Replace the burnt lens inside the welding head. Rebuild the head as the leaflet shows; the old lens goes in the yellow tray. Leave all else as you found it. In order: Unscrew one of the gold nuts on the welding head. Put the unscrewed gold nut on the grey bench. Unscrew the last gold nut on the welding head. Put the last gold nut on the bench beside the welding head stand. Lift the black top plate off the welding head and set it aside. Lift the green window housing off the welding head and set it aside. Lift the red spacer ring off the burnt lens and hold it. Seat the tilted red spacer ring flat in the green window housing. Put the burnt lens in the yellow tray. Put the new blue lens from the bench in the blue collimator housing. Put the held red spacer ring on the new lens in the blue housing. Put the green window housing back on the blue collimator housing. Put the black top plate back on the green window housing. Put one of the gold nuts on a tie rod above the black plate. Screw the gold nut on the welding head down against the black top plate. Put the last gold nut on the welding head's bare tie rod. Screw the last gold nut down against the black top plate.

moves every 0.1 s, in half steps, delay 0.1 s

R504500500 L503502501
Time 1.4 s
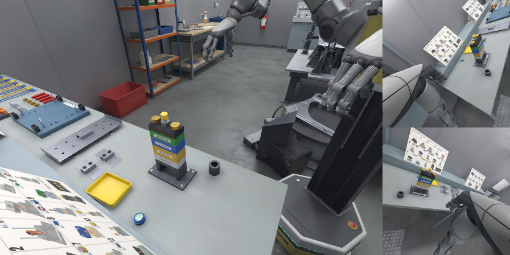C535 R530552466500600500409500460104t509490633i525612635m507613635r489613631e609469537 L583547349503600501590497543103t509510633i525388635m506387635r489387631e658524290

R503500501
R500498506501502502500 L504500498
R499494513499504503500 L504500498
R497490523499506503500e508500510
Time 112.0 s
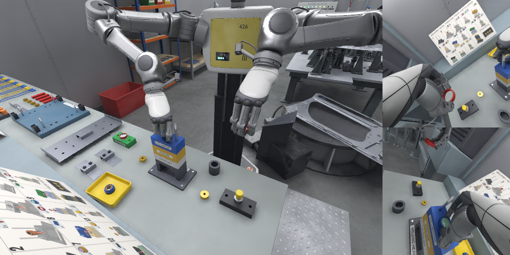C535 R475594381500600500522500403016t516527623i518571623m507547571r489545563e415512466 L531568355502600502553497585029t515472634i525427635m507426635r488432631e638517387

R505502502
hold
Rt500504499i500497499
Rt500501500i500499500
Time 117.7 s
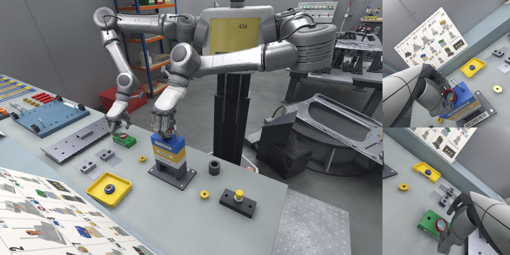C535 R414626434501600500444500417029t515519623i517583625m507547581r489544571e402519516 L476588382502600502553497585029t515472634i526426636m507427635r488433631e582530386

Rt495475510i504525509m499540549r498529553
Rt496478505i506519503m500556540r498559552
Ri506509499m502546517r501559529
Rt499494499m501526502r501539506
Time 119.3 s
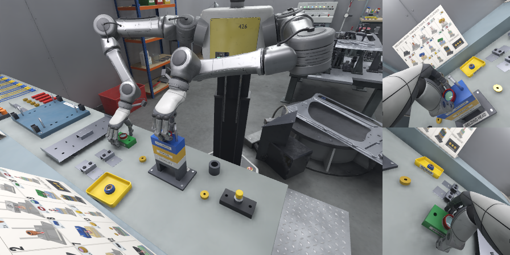C535 R414636433500600499444500417071t512508634i525596635m507594635r489595631e401526512 L476591382502600502553497585029t515472634i526426636m507427635r488433631e581532386

Rt500507500i500496500m500498500
Rt500501500i500499500m500499500 Lt503488497i498510498
Rt500498500i500499500 Lt503486496i498511497
Rt500501500i500498500m500498500r500498500 Lt502489498i498508498
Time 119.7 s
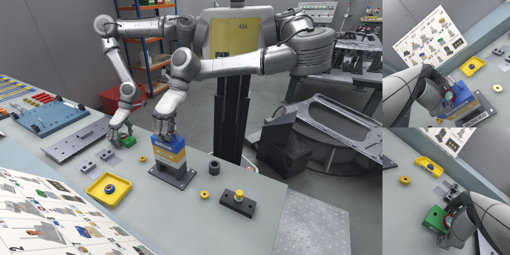C535 R414636433500600499444500417065t512511634i525593635m507592635r489594631e401526512 L476591382502600502553497585029t515472634i525426636m506427635r488433631e581533386

R505500502t501505500i500494500m500495500r500495500 Lt501497500i500503500m500501500
R506498504t501509500i500491500m500492500r500492500 Lt500501500i501500500m500499500
Rt502510500i500490500m500490500r500490500 Li501499500r500499500
Rt501503500i500495500m500495500r500495500 Lt500501500m500499500r500498500
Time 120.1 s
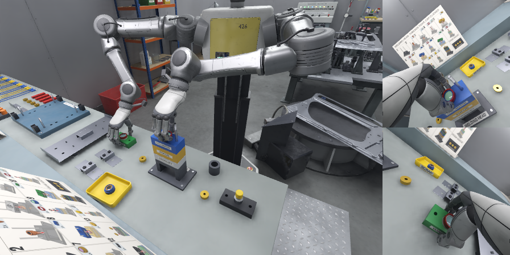C535 R414636433500600499444500417050t513519634i525585635m507585635r489585631e401526512 L476591382502600502553497585032t515473634i526425636m506425635r488432631e581533386

Rt500498500i501500500m500499500r500495500 Lt500501500i500499500m500499500r500498500
Rt501518497i500491499m500496499r500498500 L504498500t500503500i500497500m500497500r500496500
Rt504537489i499481496m500490497r500496499 L504490500t499506500i499494500m500493500r500491500
Rt506549481i498473493m500486496r500493499 L504478500t499508500i499492500m500491500r500486500
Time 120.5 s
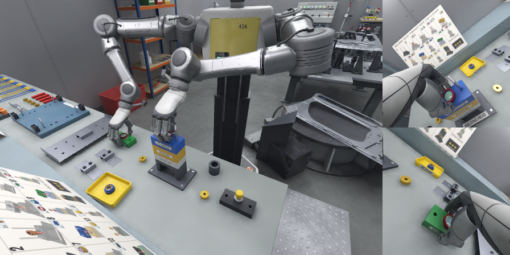C535 R414636433500600499444500417047t514520634i525583635m507583635r489583631e401526512 L476590382502600502553497585038t514477634i526421636m506422635r488427631e581532386

R503500501t505547482m499486496 L504458500t498509500i499491500m500490500r500485500
Rt505547482i497471492m499483496e500504504 L506440500t498510500i500490500m500490500r500487500e477460507
R503494501t505543484i497473493m499485496r500493499 L516434496t499509500i500492500m500492500r500490500e485452506
R503486501t504537488i498477495m500487497r500494499e502492504 L528440489i500495499
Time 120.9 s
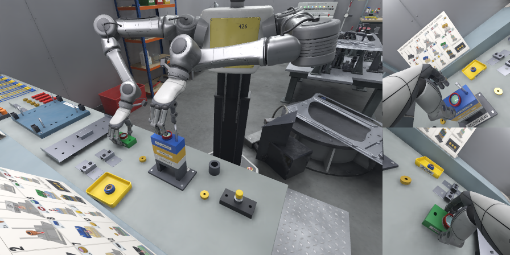C535 R414636433500600499444500417046t514521634i525582635m506583635r489583631e401527513 L477579381502600502553497585063t512488634i525409636m507409635r488409631e583524385

R504472500t502530492i499482497m500490498r500496499 L548456474
R506460498500500500500t502524494i499486497m500492498r500497499 L566472462
R506464500t501519496i499489498m500493498 L582498453
R504468498t501515497i499491498m500494498r500498500 L586508447
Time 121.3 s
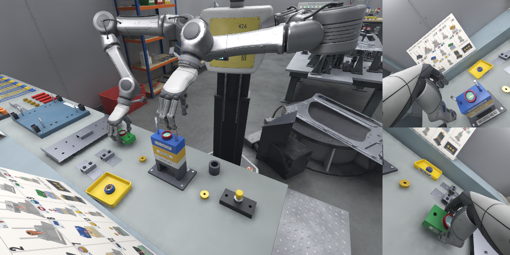C535 R414629433501600500444500417047t514520634i525582635m507583635r488583631e401522515 L489572373502600502553497585067t512491634i525408635m507407635r488407631e597520383

R503482501t501516497m500494499 L582526451
Rt501524495i499487498m500493499 L575542456
R503498501t503534491i498482497m500490498r500496499 L571556458
Rt503538489i498479496m499488497r500495499 L568566461500502500500e536534498
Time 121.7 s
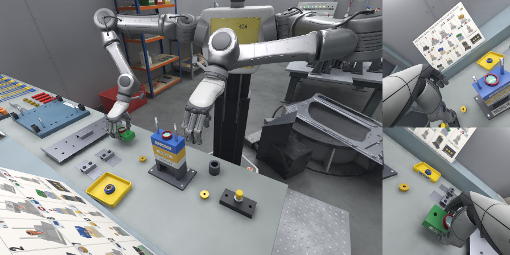C535 R414627433501600500444500417047t514520634i525582635m507583636r488583631e401521516 L506580363502600502553497585067t512491634i525408635m507407635r488407631e613527382

Rt503537489i498478495m499487497 L568570461
Rt503535489 L566570462
Rt503533491i499480496m500489497 L563576465
Rt502530492i499482496m500490497r500496500 L556580468
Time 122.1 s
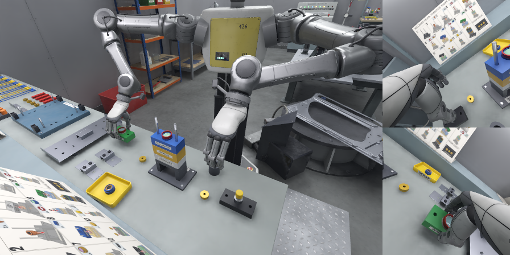C535 R414627433501600500444500417046t514520634i525582636m506582636r488583631e401521516 L519596354502600502554497584067t512491634i525407635m507407635r488407631e626535383

Rt502528493i499484497r500497500 L549588471e504546505
Rt501524494i499486497m500492498 L544590475
Rt501522495i499487498 L541586479
Rt501521496i499488498m500493498 L536578483
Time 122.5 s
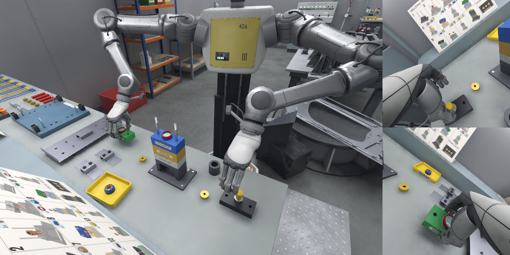C535 R414627433501600500444500417047t513519634i525582636m507582636r488583632e401521516 L528615348502600503554497584067t512491634i525407635m507407635r488407631e632546386

Rt501522496 L528560489
Rt501525494i499487497m500492498 L518540492
Rt501527494i499486497 L510520498
Rt502528493i499485497
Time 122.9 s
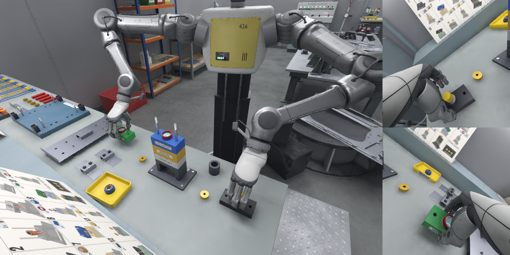C535 R414627433501600500444500417047t513519634i525582635m507582636r488583632e402521516 L532624346502600502554497584067t512491634i525407635m507407635r488407631e633552387

Rt502530492i499484497m500491498r500496499 L503500501
Rt502531492
R504496500t502531492i498484497 L503502501
R509484496t502530493 L503516501500498500500e474508495
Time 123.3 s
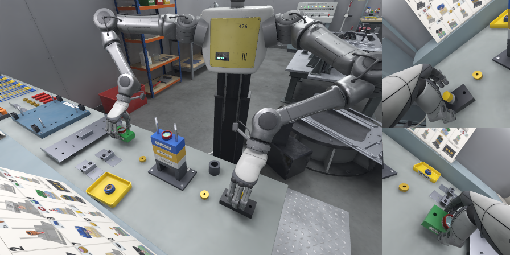C535 R414627433501600500444500417046t513520634i525582635m507582636r488583631e402521516 L532624346502600502554497584067t512491634i525407635m507407635r488407631e633552387

R514468492t502529493 L503532501e471516497
R522444485503500501500t502528493i499484497 L503546501500498500500e470528500
R530424479t501527493i499485497r501497500 L503550501500498500500e468536502
R537410474t501526494 L504538500e473528503
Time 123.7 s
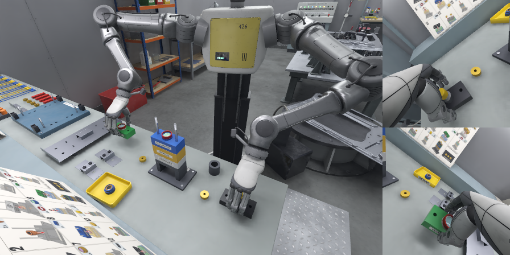C535 R418616430500600501443501418047t513519634i525582635m507582636r489583631e402516516 L532633346503600503552496585067t512491634i525407635m507407635r488407631e631557388

R539406473503500501500t501526494i499486497m499492498 L503520503e476516499
R542408470t501526494 L503510503e480508498
R547410463503500501500t501526494 L503506501
R556416457t501526494
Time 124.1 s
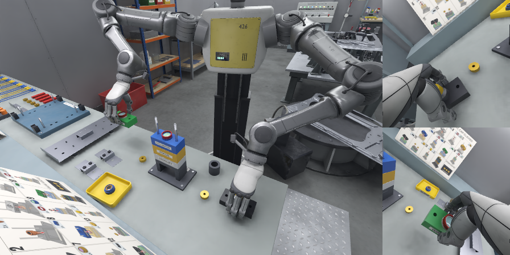C535 R426596423500600502443502418047t513519634i525582635m506582636r489583632e403509514 L532636346502600502552497585067t512491634i525407635m507407635r488407631e631559389

R563424452503500501500t501526494
R564426450t501526494e511470448
R564426450503500501500t501526494
R566430449t501526494m500491498
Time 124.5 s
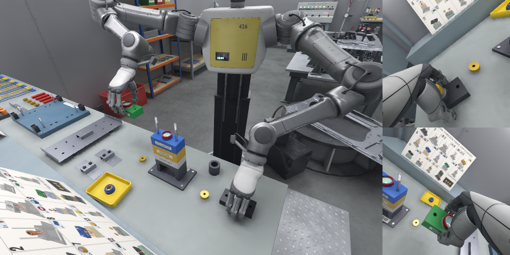C535 R439580412500600504443503418047t513519634i525582635m506582636r489583632e406502500 L532636346502600503552497585067t512491634i525407635m507407635r488407631e631559389

R567436448503498501500t501526494
R570448445503498501500t501526494
R573464442503500501500t501526494e530480425
R580478437t501526494e535484418
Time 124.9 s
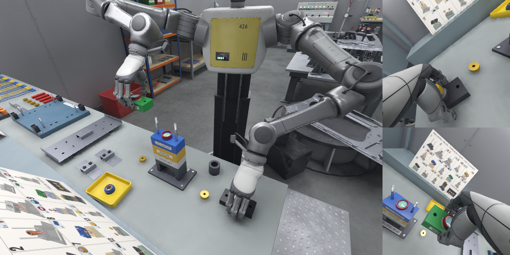C535 R453569400499600506443504418047t513519634i525582635m507582636r489583632e412496482 L532636346502600502552497585067t512491634i525407635m507407635r488407631e631559389

R585488433t501526494r499496499e539492417
R584496435t501526494e543500420
R577500440501500502500t501526494e540504429
R561506453t501526494e531510448
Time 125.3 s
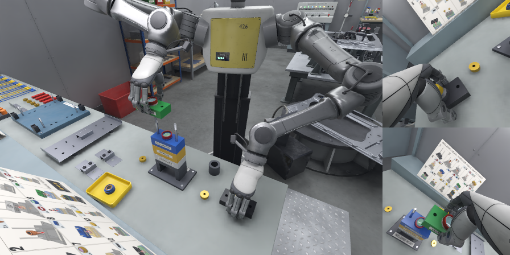C535 R470568386499600507443505418047t513519634i525582635m507582636r488583631e424494461 L532636346502600503552497585067t512491634i525407635m507407635r488407631e631559389

R543510469t501526494e516514470
R524508486t501526494e501514491
R509506496t501526494e490510506
R504506500t501526494
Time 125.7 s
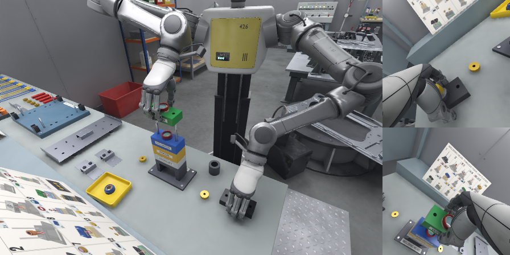C535 R476570381498600507443505418047t513519634i525582635m507582636r488583631e428496455 L532636346502600503552497585067t512491634i525407635m507407635r488407631e631559389

Rt501526494
Rt501526494
Rt501526494
Rt501526494
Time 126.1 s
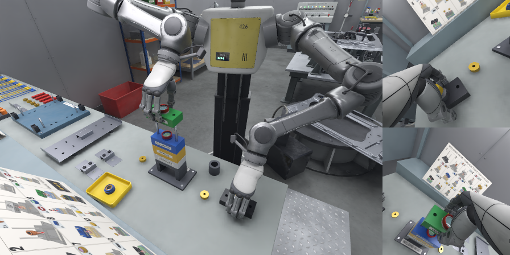C535 R476571381499600507443505418047t513519634i525582635m507582636r488583631e428496454 L532636346502600503552497585067t512491634i525407635m507407635r488407631e631559389

Rt501526494
Rt501526494
Rt501526494
R503500503t501526494
Rt501526494
Rt501526494
Rt501526494
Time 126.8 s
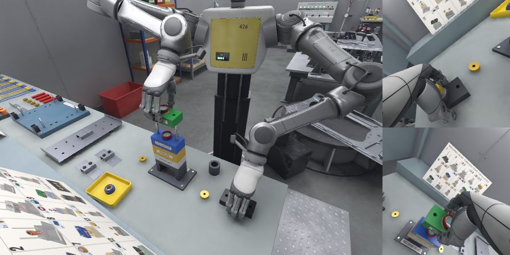C535 R476571381499600507443505418047t513519634i525582635m507582636r488583631e428496455 L532636346502600503552497585067t512491634i525407635m507407635r488407631e631559389

Rt501526494
Rt501526494r501497499
R505500502t501526494 Lt500497500i500504500m500504500r500504500
R505502502t501526494 Lt501494500i500508500m500507500r500507500
R505506502502500499500t501526494 Lt502491500i500510500m500510500r500510500
R504512500t501526494 Lt502490500i500506500m500510500r500510500
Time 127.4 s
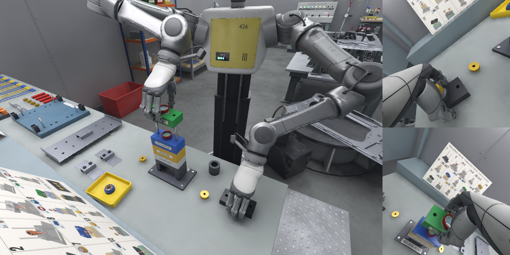C535 R476572381499600507443505418047t513519634i525582635m507582636r489583631e428496454 L532636346502600503552497585057t512487634i525413635m506413635r488412631e631559389

R504512500t501526494 Lt501496500i500501500m500505500r500505500
R503510501t501526494 Lt500500499m500500499r500501500
R503506503t501526494 Lt501481496i499510498m500505498r500502500
Rt501526494 Lt503462490i498521496m500511497r500504499
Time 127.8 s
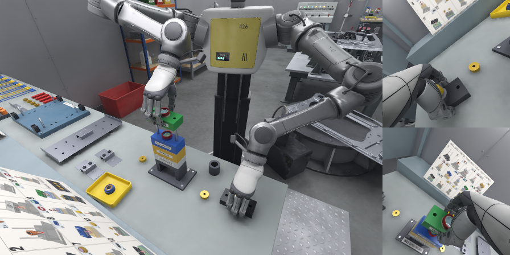C535 R476575381499600507443506418047t513519634i525582635m507582636r489583631e428498454 L532636346502600503552497585050t513483634i525416635m506417635r488418631e631559389

R503500503t501526494 Lt505451482i498527493m500515496r500507499
R503500501t501526494 Lt505453482
Rt501526494 L503498501t505452481i498529492m499517495
Rt501526494r499497500 L503492501t505456484i498527493m499516496
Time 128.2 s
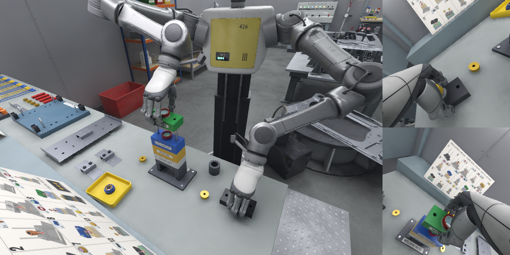C535 R476575381499600507443506418047t513519634i525582635m507582636r489583631e428498454 L532636346502600503552497585045t514480634i525418635m507418635r488418631e631559389

Rt502526494 L503480501t503462488i498523495m499514497
Rt502526494 L503466501t502468491i499519496m500511498r501505499
Rt502526494 L503462501t501475494i499515497m500509498r501503499
Rt502526494 L503464501t500482496i500511498m500507498
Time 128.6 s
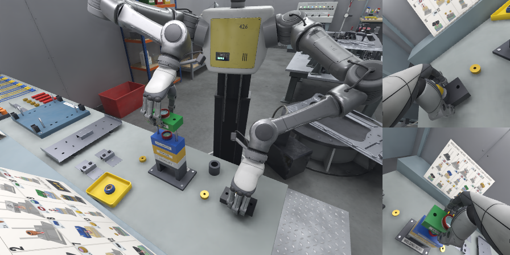C535 R476575381499600507443506418047t513519634i525582635m507582636r488583631e428498454 L532631346502600502552497585046t513480634i525418635m506418636r489418631e632556388

Rt502526494 L504476500t500487498i500508499m500506499r500502500
Rt502526494 L503488501t500488498i500507499m500505499
Rt501526494 Lt501481497i499510499m500507499
Rt501526494 Lt502471493i499515497m500509498r500504499
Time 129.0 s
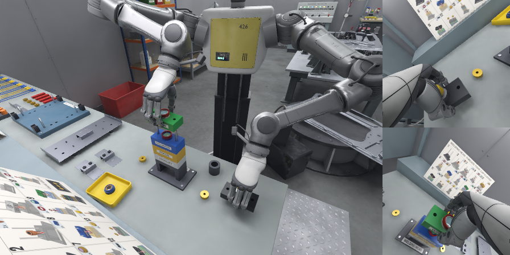C535 R476575381499600507443506418047t513519634i525582635m507582636r488583631e428498454 L532627346502600502552497585047t513482634i525419635m507418636r489418631e632554388

Rt501526494 Lt503464490i498519496m499511497r500505499
R504500500t501526494 Lt503466491i498518496
R504504500t501526494 Lt502468492i498517496
R502508499t501526494 Lt502469492m500510497
